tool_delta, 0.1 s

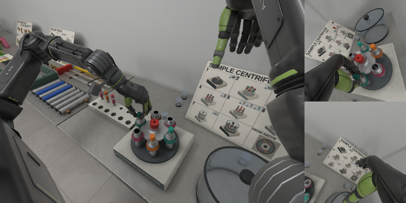R 169 128 328, 0 100 0, 67 0 74, 96, tips 15 -12 123, 21 106 124, 4 106 125, -13 107 122, -28 104 102. L -59 372 390, 2 100 1, -100 2 9, 10, tips 15 -33 124, 24 -56 125, 6 -59 125, -10 -43 56, -22 -42 51. Base. Camera 550, -2 62 78, 100 3 0

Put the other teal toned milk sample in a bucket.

R500500500 L500500499500500500504t500503500i500496500m500497500r500500500l500500500 B500500500
